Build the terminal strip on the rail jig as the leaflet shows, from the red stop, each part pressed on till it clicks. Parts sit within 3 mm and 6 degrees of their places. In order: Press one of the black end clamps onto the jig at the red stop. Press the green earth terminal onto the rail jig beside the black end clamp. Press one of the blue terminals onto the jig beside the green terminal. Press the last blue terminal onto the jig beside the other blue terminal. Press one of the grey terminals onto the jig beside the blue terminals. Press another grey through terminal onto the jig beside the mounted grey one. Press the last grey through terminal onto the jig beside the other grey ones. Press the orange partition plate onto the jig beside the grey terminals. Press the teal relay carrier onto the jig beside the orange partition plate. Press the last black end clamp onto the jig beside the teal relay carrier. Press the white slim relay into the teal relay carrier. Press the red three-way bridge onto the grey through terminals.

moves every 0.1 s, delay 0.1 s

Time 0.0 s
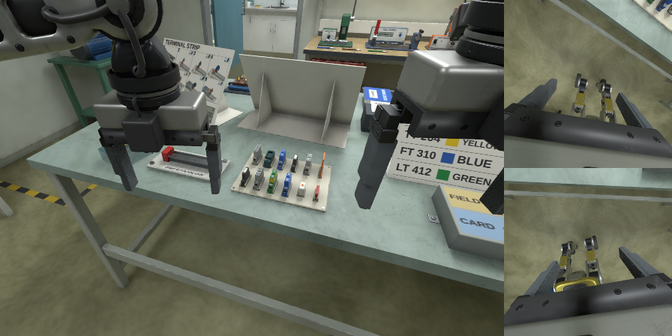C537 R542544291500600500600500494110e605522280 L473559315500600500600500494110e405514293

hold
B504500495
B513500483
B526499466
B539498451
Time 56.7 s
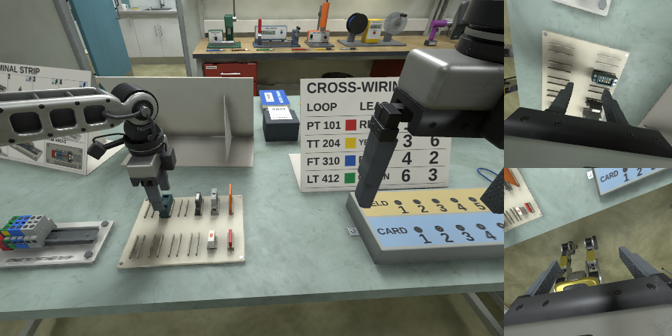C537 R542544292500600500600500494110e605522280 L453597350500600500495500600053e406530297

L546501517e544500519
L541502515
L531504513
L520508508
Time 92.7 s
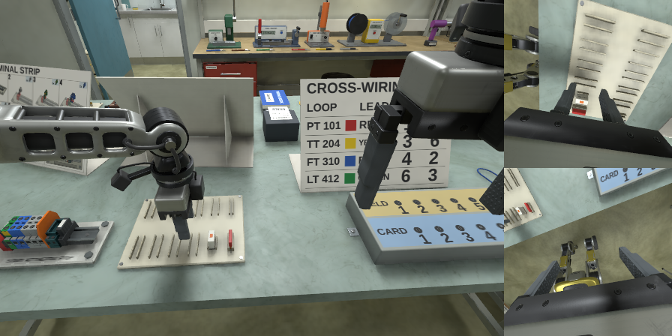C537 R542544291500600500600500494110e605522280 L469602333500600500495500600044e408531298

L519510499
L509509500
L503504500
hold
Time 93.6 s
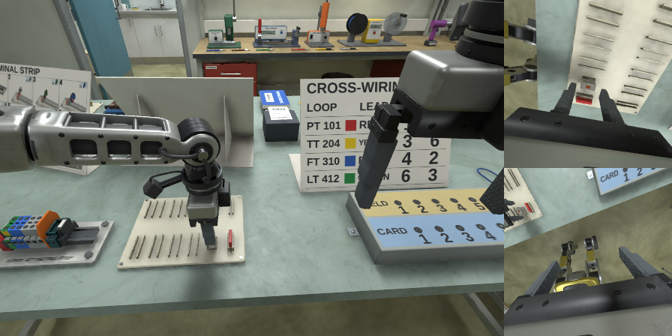C537 R542544292500600500600500494110e605522280 L479606332500600501495499600044e416533302

L500512500
hold
L500502500
hold
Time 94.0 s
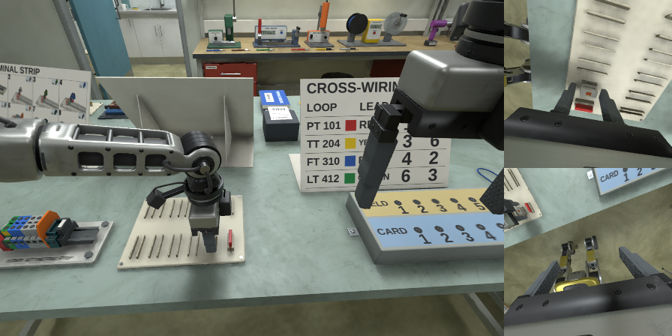C537 R542544291500600500600500494110e605522280 L479611332500600500495500600044e416536303

L500500500500500500490
hold
hold
hold
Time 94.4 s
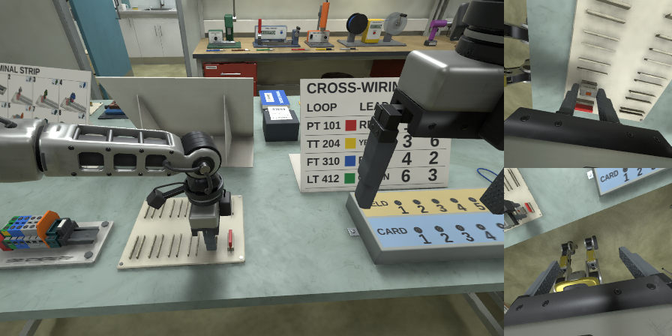C537 R542544292500600500600500494110e605522280 L479611332500600500495500600034e416536303

L500500500500500500466
hold
hold
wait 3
L499485500
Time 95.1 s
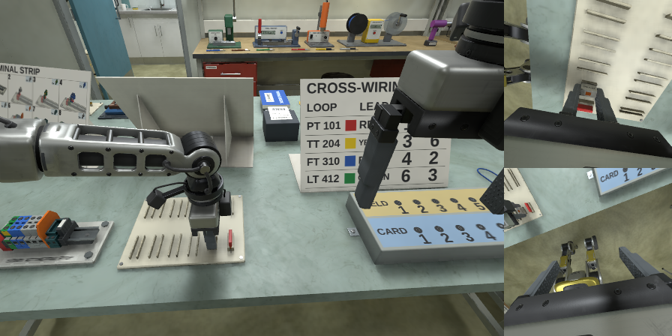C537 R542544292500600500600500494110e605522280 L479611332500600500495500600028e416536303

L496471500
L483470501
L467477501
L453485502
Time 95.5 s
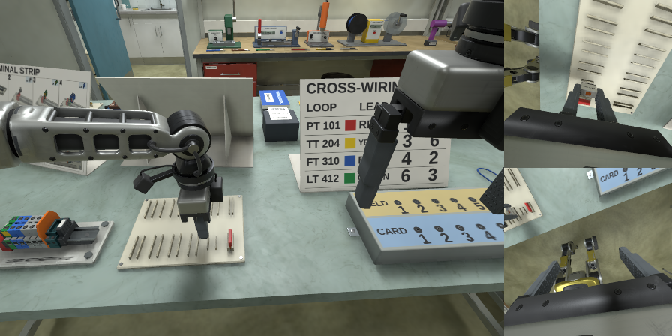C537 R542544292500600500600500494110e605522280 L476602332500600501495499600028e412532301

L447492501
L445495501e464496473
L444495502e468495472
L445495502
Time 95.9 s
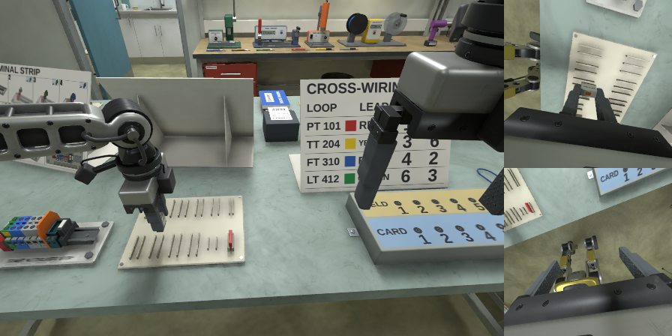C537 R542544291500600500600500494110e606522280 L454598333501600501495499600028e397530291

L445495502
L444494502
L445494502
L447495502
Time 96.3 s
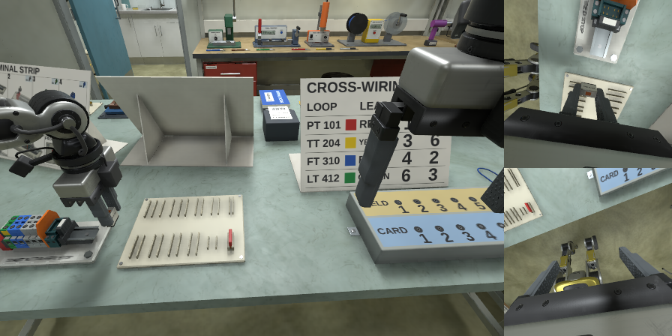C537 R542544292500600500600500494110e605521280 L427595334501600500495500600028e385529278

L450496501
L456499500
L463501500
L471503500e495500490
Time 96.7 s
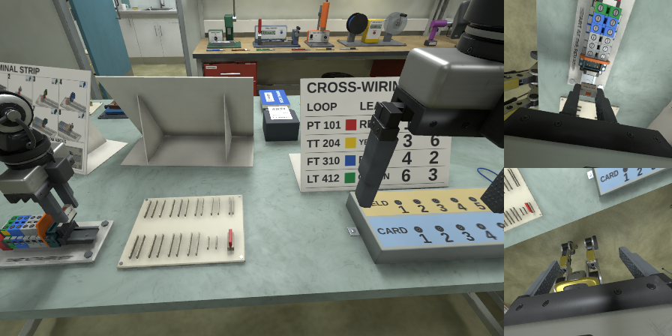C537 R542544292500600500600500494110e605522280 L407593335501600500495500600028e379531269

L479503499e497498494
L489502500
hold
L500500500
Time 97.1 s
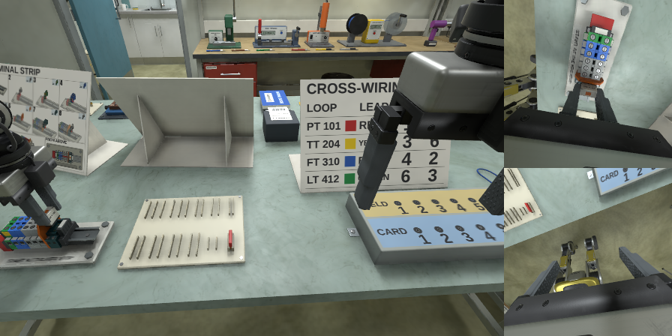C537 R542544292500600500600500494110e606522280 L399595334500600500495500600028e377531266

hold
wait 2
L499503500
L499507500
L499508500
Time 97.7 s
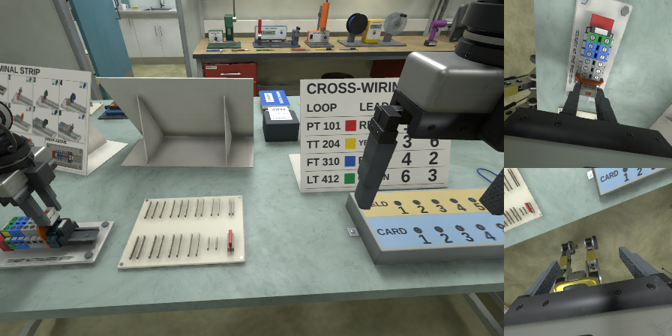C537 R542544292500600500600500494110e605522280 L399596334500600500495500600028e377531266

L500507500
L500507500
L500508500
L500509500
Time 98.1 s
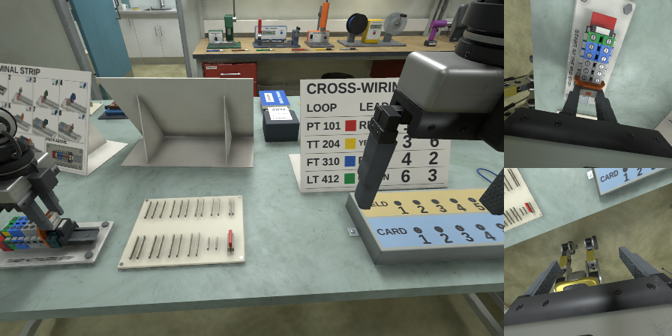C537 R542544292500600500600500494110e605522280 L399599334500600500495500600028e377532266

L500510500
L500509500
hold
L500502500
L500498500
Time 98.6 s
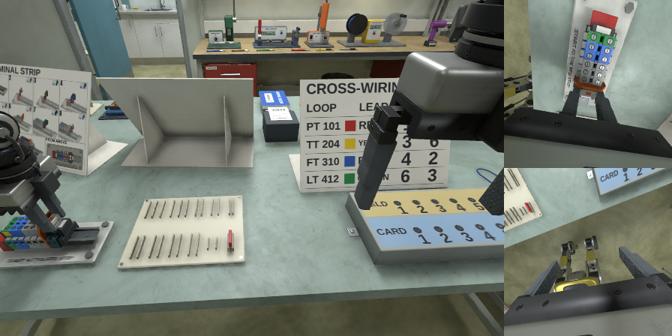C537 R542544292500600500600500494110e605522281 L399600335500600501495499600028e377533267

hold
L500497500
hold
hold
L500498500500500500514
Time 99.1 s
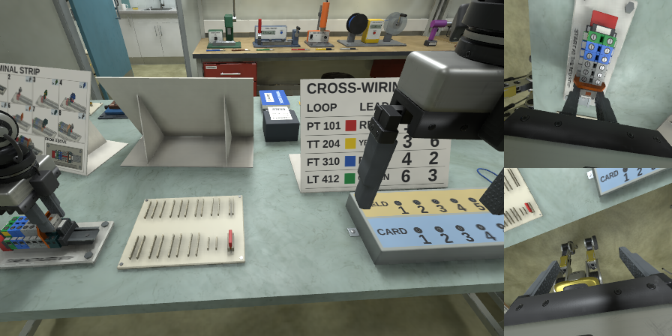C537 R542544291500600500600500494110e606522280 L399600334500600500495500600028e378533266

hold
hold
L500500500
L501493500
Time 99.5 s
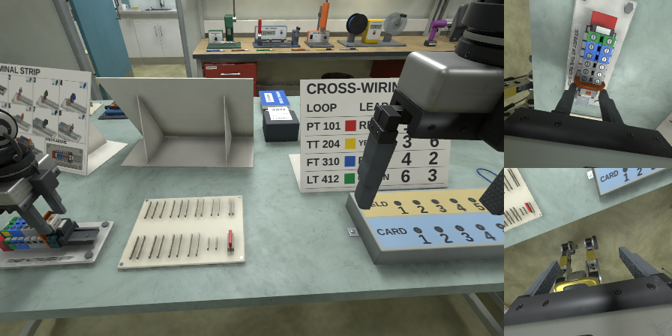C537 R542544292500600500600500494110e605522280 L399599334500600500495500600042e377533266

L502479500
L507475500500497500500
L515483500500492500503
L524495499500487500497
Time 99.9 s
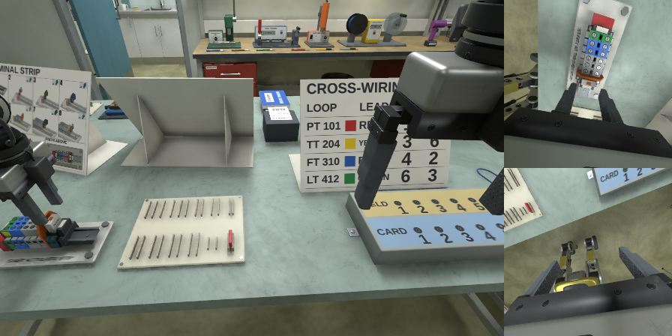C537 R542544292500600500600500494110e605522281 L401592335500600501492499600042e377531266

L531502499500484500500
L535505500500482500500
L537505500500482500500e509495515
L537505499500482500496
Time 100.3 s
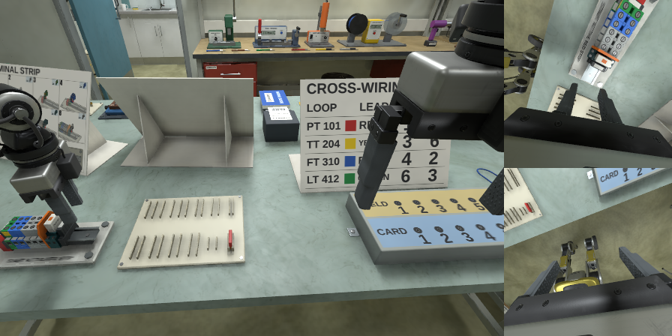C537 R542544292500600500600500494110e605522280 L415592334500600501468499595039e380531270

L537505499500481500500
L537506500500481499500
L537506500500481499500
L536506500500481500497
